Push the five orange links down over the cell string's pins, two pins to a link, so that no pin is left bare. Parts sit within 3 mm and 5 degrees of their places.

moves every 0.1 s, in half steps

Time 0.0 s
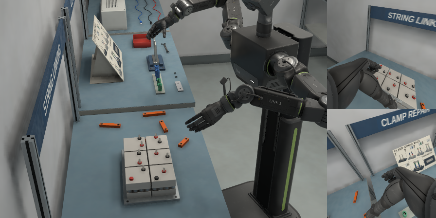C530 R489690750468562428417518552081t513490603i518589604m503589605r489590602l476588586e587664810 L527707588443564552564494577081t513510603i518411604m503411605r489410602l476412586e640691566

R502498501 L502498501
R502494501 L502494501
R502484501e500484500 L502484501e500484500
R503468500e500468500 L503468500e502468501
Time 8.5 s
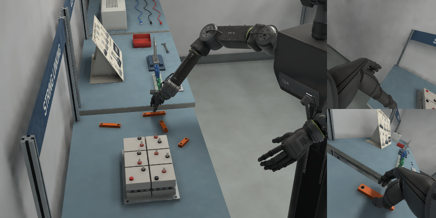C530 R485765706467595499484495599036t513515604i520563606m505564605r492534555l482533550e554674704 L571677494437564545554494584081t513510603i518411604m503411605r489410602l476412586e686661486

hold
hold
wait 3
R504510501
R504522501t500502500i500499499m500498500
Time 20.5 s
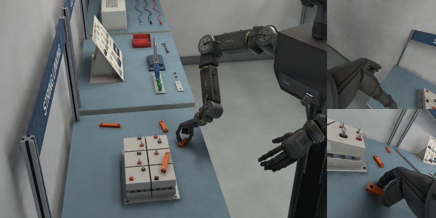C530 R519772644480596478416495554022t513522604i520557605m505555605r492534556l482533550e552684698 L571677494437564545554494584081t513510603i518411604m503411605r489410602l476412586e686661486

R502504501t500503500i500495500m500496500
R502502501
Rt500503500
R502498501t500501500
R502494501t502518494i498490497m499491496r500500498l500500499
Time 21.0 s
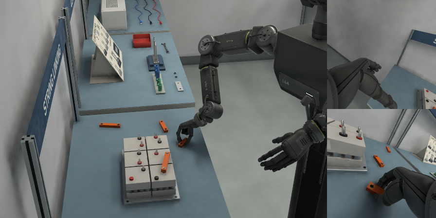C530 R519772644480596479416495554017t513524604i520553605m505554605r492534556l482533550e552684698 L571677494437564545554494584081t513510603i518411604m503411605r489410602l476412586e686661486

R502486501t504532485i497483493m499484492l500500498
R502476501t505537480i497480491m499482490r500500497l501500498
R502462501t504534482i497481492m500484492l501501498
R503454500t504533484m499483492r500500498l501501498
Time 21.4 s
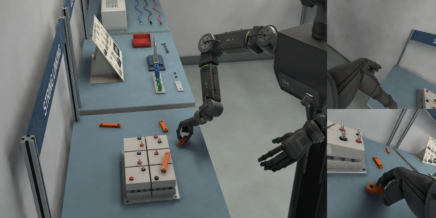C530 R519769644480596478416495554013t513526604i521551605m508552604r492534553l482533547e553682699 L571677494437564545554494584081t513510603i518411604m503411605r489410602l476412586e686661486

R502464501t504528488i496486495m497486494r500500498l500500498
Rt504521492i500490497m496490496r500500498l500500498
Rt503516495i501494498m496493497r500500498l500500498
Rt502511497i500495499m497495498r500500498
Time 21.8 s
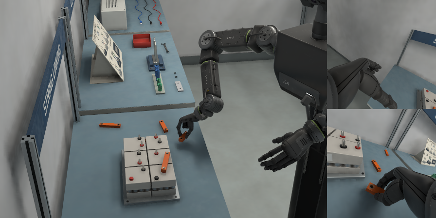C530 R519765644480596479416495554014t513525604i519551605m506552605r492534550l482534545e553680701 L571677494437564545554494584081t513510603i518411604m503411605r489410602l476412586e686661486

Rt501508498i500496499m499496499r500500498l500500498
R502494501t501505499i500498499m500498499r500501498l500501499
R501466498500494500500t501504499m500499500r500501499
R495432493500488500500i500499499r500501501l500500501
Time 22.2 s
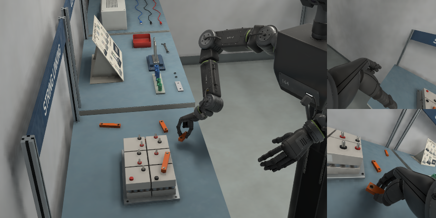C530 R519763644480596478416495554016t513524604i520552605m505552605r492535548l482535543e553679701 L571677494437564545554494584081t513510603i518411604m503411605r489410602l476412586e686661486

R488402480500476500500t501509498i500497499m500497499
R475386464500468500500t501514496i499494498m500494497
R461390443500462500500t502520493i498490497m499490496r499500499
R448402424500460500500r499501498l500501499
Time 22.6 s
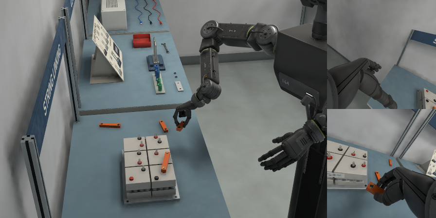C530 R515745638485596476408495539014t513525604i520552605m505552605r492535549l482534544e555670706 L571677494437564545554494584081t513510603i518411604m503411605r489410602l476412586e686661486

R438424408499460502500i499489497
R431442398497460500500i499490497m500491496e459506459
R426462391497460500500t501517494i499491497m500492496e449512443
R424476387499458502500t500513496i499493498m500494498
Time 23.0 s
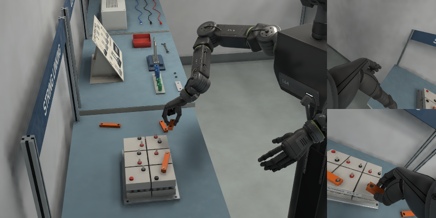C530 R503735621491596473401496516014t513525604i520552605m505552605r491536548l482535543e549671700 L571677494437564545554494584081t513510603i518411604m503411605r489410602l476412586e686661486

R423490386499460502500t500511497i499494498m500495498r500500499l500500499
R424500387499460502500t500509497i500495498m500496498
R424512387498460499500t500507498i500496499m500496498
R424520387497460500500t500507498m500497499l501500501
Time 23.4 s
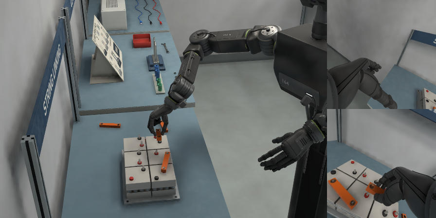C530 R490734601499596471400496491015t513524604i520552605m505552605r491536547l481535542e540675685 L571677494437564545554494584081t513510603i518411604m503411605r489410602l476412586e686661486

R425528390499462502500t500511497i499495499m500495498r500500501
R429534396499464502500t501516495i499493497m500493497e464518386
R443540415499472502500t501515496i499493498e474514396
R458540438499482502500r500500499
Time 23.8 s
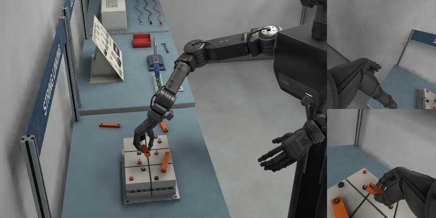C530 R478740582506596471405497469014t512525604i520551605m505552605r491536548l482535543e533678666 L571677493437564545554494584081t513510603i518411604m503411605r489410602l476412586e686661486

R476528465l500500499
R490514487500496503500t502513496
Rt501510497i499495498m500495498
Rt501508498i499496499m500496499
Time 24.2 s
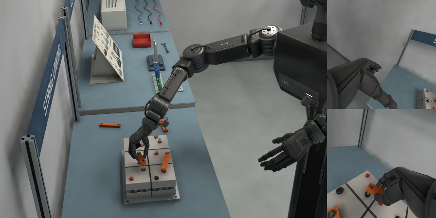C530 R475743577507596472406496465015t512525604i521551605m505552605r491536547l482535543e532680660 L571677493437564545554494584081t513510603i518411604m503411605r489410602l476412586e686661486

Rt501507498i499497499l500500501
Rr500500501
Rl501499501
R503500503r500500501l501499501
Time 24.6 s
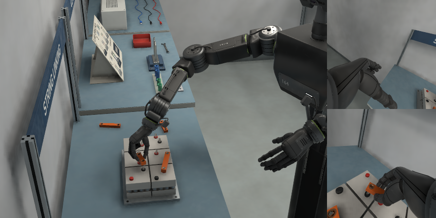C530 R475744578506596472406496465015t513524604i520552605m505552606r491536548l482535544e532680660 L571677493437564545554494584081t513510603i518411604m503411605r489410602l476412586e686661486

Rt501509498i499496499
R503500503t501511498i499495499m500495498
Rt501511497r500500499l500501499
Rt501510497
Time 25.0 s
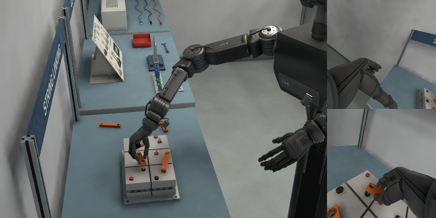C530 R475744578506596472406496465015t513525604i520552606m506552606r491536548l482535543e533680660 L571677494437564545554494584081t513510603i518411604m503411605r489410602l476412586e686661486

Rt501507498i500496498m500496498
Rt501505499i500497499m499497499r500500501l500499501
R503502503500502500500t500504499i500498499m499498499r500500502l500499502
R503506503500504500500t500507498i499497499m500497499r500499502
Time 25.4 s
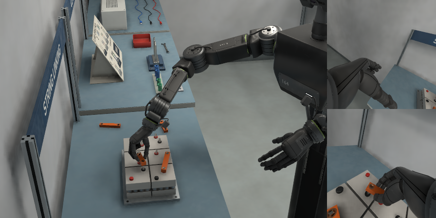C530 R475744578506596472406496466016t513524604i520552605m505552605r492535549l482534544e533680660 L571677494437564545554494584081t513510603i518411604m503411605r489410602l476412586e686661486

R503512503t501508498i499496499
R502514501t501510497i499495499m500495498r500500499l501500500
R502516501t501513496i499494498m499494497l501500499
R502518501r500501498l500501498
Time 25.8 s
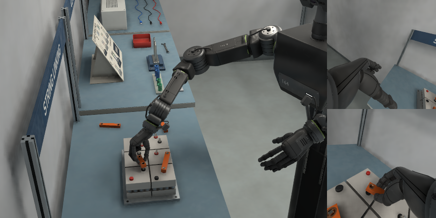C530 R475747578506596472406496467015t513525604i520552605m505552605r492535549l482534544e533682659 L571677493437564545554494584081t513510603i518411604m503411605r489410602l476412586e686661486

R503520503t501511497m500494498
R503522503t501514496i499493498
R502518501t502516495i499492498m500492497
R502512501
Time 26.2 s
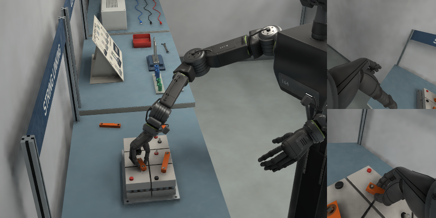C530 R475750578506596472406496467014t513525604i520551605m505552605r492536547l481535543e533684658 L571677494437564545554494584081t513510603i518411604m503411605r489410602l476412586e686661486

Rt501514496i499493498m499493497
Rt501512497i499494498m499494498
Rt501510497i499495498m500495498
hold
Rt501509498i499496499m500496498
Rt501512497i499494499m500495498
Rt500506499i500497499m500497499
Rt500499500i500500499m500499500
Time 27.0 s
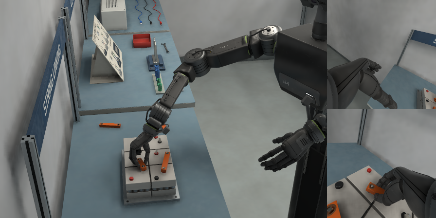C530 R475751578506596472406496467015t513524604i520552606m506552605r492536547l481535543e533684657 L571677494437564545554494584081t513510603i518411604m503411605r489410602l476412586e686661486

R502502501i500501500m500501500
Rt500498500i500502500m500502500
R503496503t500498500i500502500m500502500
R503492503t500498500i500503500m500503500
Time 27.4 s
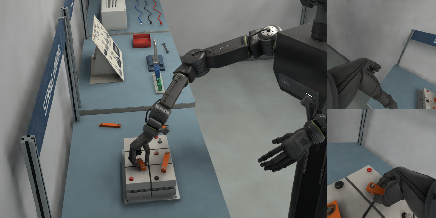C530 R475751577506596472406496467019t513522604i520554605m506554605r492536547l481535543e533684657 L571677493437564545554494584081t513510603i518411604m503411605r489410602l476412586e686661486

R503480503t500496500i500506500m500506500r500500501l501499502
R502466501t500497500r500497503l500499502
R503454515500506500500i500504500m500504500r500498505l500498504
R510450539499514502500r500499503l500499503
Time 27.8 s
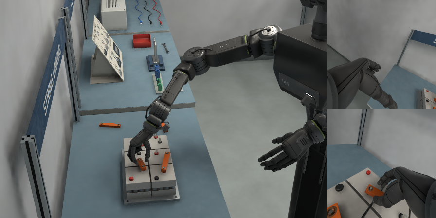C530 R475746578506596472406496467028t512519604i520559605m506560605r492533550l482534545e533682659 L571677493437564545554494584081t513510603i518411604m503411605r489410602l476412586e686661486

R514454565500526500500r500500502
R517460581500536500500r500500502l501500501e511480568
R518466586498544499500l500500501e515482567
R518472589497546500500r500500502l500500501e516484562
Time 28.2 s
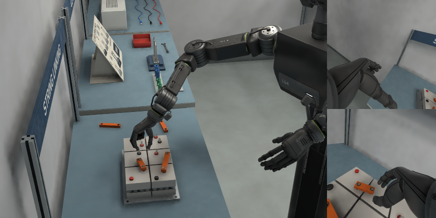C530 R477739590500596471401495486029t512518604i520560605m506560605r492533553l482533548e535679671 L571677494437564545554494584081t513510603i518411604m503411605r489410602l476412586e686660486

R519478590498548499500r500500502l500500501
R518482592500548500500l500500501
R518484592500548500500
R520488593500548500500l501500501
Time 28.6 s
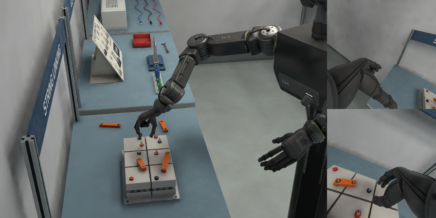C530 R480735605491595471401495515029t512518604i520560605m506560605r492533555l482533549e539676682 L571677494437564545554494584081t513510603i518411604m503411605r489410602l476412586e686661486

R520494593500548500500
R520498593500548500500
R518504592500548500500
R519510590500548500500
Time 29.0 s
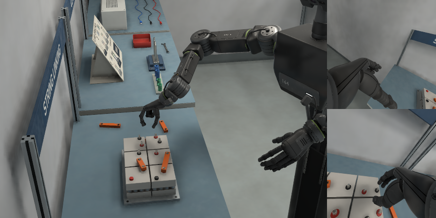C530 R482735621483595474409495542029t512518604i520560605m506560605r492533555l482533550e543675690 L571677494437564545554494584081t513510603i518411604m503411605r489410602l476412586e686661486

R519518590500548500500
R518526589500548500500
R516536585500548500500
R515546579500548500500
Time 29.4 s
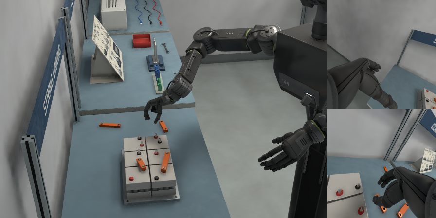C530 R485738637476595480425495566029t512518604i520560605m506560605r492533555l482533550e546675695 L571677494437564545554494584081t513510603i518411604m503411605r489410602l476412586e686661486

R516558569501548498500e495502493
R515566561501548498500e482496478
R512574548500548500500e470496460
R508580538502548501500e466508447
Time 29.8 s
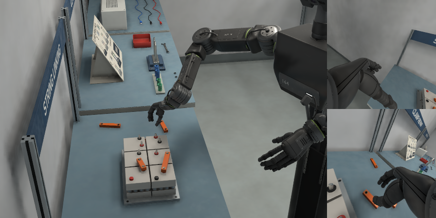C530 R487750648471595487447496585029t512518604i520560605m506560605r492533555l482533550e544675692 L571677494437564545554494584081t513510603i518411604m503411605r489410602l476412586e686661486

R507580526502544501500e470518445
R505576517502534501500e476530444
R504560508500522500500
hold
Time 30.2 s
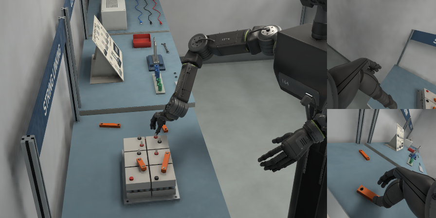C530 R487763652468595494467495594029t512518604i520560605m506560605r492533555l482533550e540679684 L571677494437564545554494584081t513510603i518411604m503411605r489410602l476412586e686661486

R503512503
hold
hold
hold
